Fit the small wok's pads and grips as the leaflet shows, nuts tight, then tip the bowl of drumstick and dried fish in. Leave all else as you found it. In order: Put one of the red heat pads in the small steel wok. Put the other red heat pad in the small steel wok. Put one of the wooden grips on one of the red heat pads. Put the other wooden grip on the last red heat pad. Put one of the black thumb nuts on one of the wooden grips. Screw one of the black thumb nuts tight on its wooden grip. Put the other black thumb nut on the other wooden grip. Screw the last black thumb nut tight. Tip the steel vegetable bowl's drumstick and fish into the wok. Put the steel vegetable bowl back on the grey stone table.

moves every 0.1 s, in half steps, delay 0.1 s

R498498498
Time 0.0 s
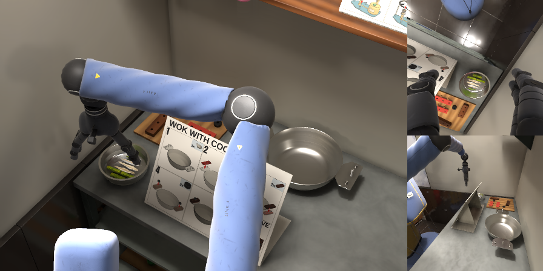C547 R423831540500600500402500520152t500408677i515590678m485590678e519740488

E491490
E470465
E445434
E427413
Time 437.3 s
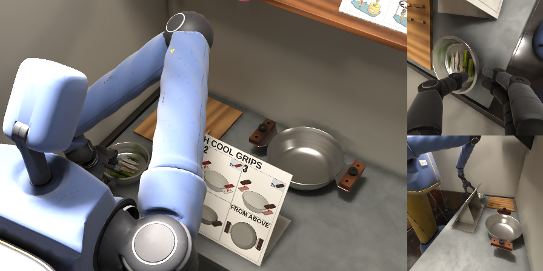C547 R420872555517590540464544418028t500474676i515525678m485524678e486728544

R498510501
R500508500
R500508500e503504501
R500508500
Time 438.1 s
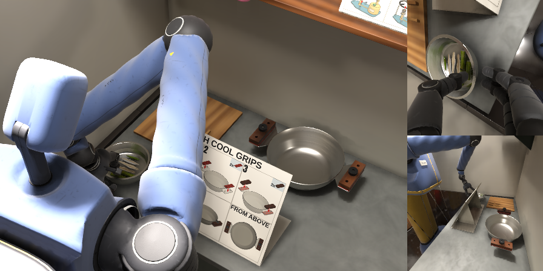C547 R421877557518590540463543418028t500474676i515525678m485524678e486732545

R501504502
R500502500
hold
hold
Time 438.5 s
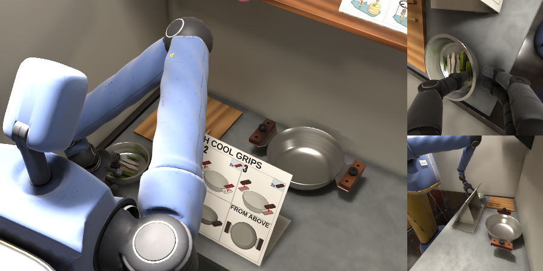C547 R421879557518590540463543418028t500474676i515525678m485524678e486733545

hold
Rt500505500i500495500m500495500
hold
Ri500495500m500494500
Rt500505500i500495500m500494500
Ri500495500m500494500
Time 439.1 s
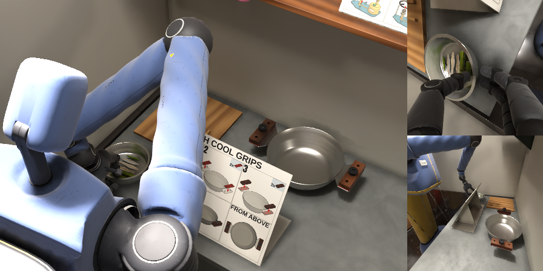C547 R421879557518590540463543418019t500479676i515520678m485520678e486733545

Rt500504500i500495500m500494500
Rt500505500i500495500m500494500
Ri500495500m500494500
Rt500505500i500495500m500494500
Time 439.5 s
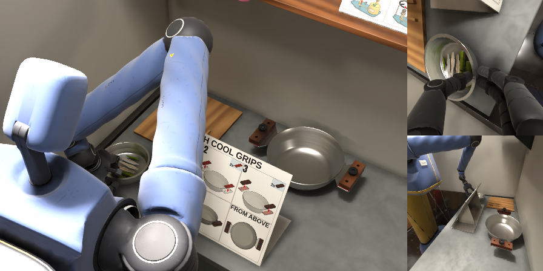C547 R421879557518590540463543418007t500484676i515514678m485513678e486733545

Rt500499500i500494500
Rt500503499i500498499m500497499
R499498498t500513494i500492496m500490495
Rt500522489i500486493m500484492
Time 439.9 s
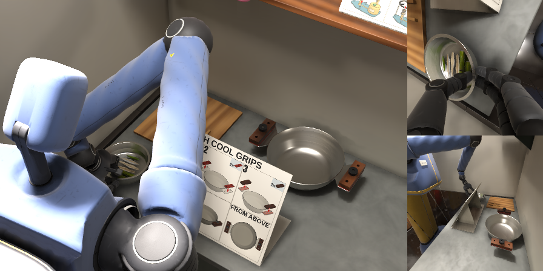C547 R421879557518590540463543418002t500485677i515510678m485509679e486733545

Rt500525487i500483491m500481490
hold
Ri500483492
Rm500481491
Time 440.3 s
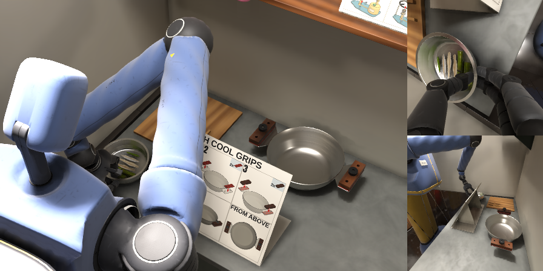C547 R421879557518590539463543418000t500488675i515509677m485508678e486733545

hold
hold
hold
hold
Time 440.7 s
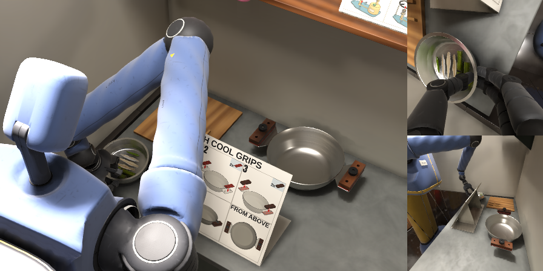C547 R421879557518590539463543418000t500488675i515509677m485508678e486733545

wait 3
R499494498
R499490498
R500486500
R500484500
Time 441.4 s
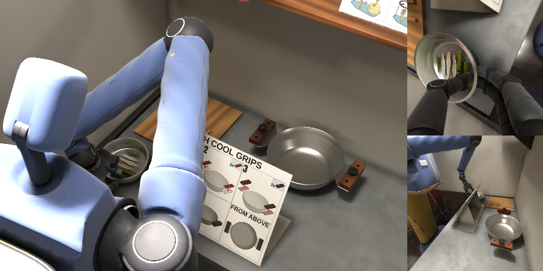C547 R421878557517590539463543418000t500488675i515509677m485508678e487732545

R500482500
R500482500
R500482500
R500482500502500499500
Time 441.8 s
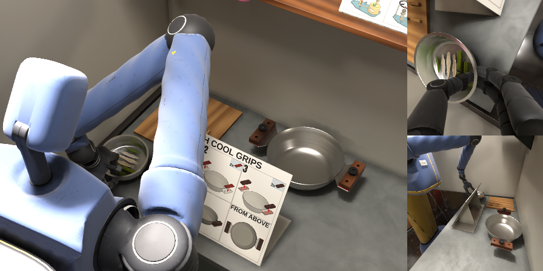C547 R421874557517590539463543418000t500488675i515509677m485508678e488730544

R499482498
R499484498
R499488498
R500490500
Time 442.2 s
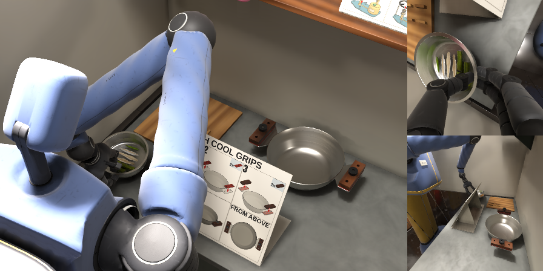C547 R421871558518590540463543418000t500488675i515509677m485508678e488728544

hold
R499496498
hold
hold
